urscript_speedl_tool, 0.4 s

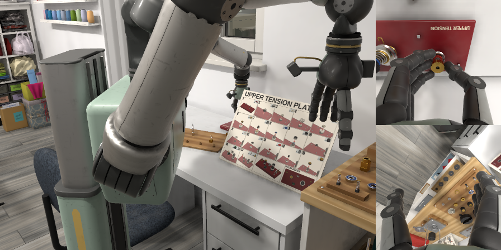R 280 253 629, 0 100 0, 11 0 99, 126, tips 0 -75 145, 23 74 147, 0 74 147, -23 74 147. L 240 556 1581, -1 100 0, -59 0 81, 21, tips 0 19 145, 23 -14 145, 0 -19 147, -23 -13 146. Base. Camera 629, -1 35 94, 100 4 0

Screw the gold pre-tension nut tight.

speedl(in_tool([0.000, 0.000, 0.000, 0.00, 0.00, 0.00]), a=5) # right
rq_move(0) # right
set_thumb([0.000, 0.000, 0.000]) # right
set_index([0.000, 0.000, 0.000]) # right
set_middle([0.000, 0.000, 0.000]) # right
set_ring([0.000, 0.000, 0.000]) # right
speedl(in_tool([0.000, 0.000, -0.001, 0.00, 0.00, 1.42]), a=5) # left
rq_move(245) # left
set_thumb([0.000, -0.017, -0.007]) # left
set_index([0.000, 0.007, -0.003]) # left
set_middle([0.000, 0.012, -0.004]) # left
set_ring([0.000, 0.008, -0.002]) # left
set_base([0.000, 0.000, 0.000])
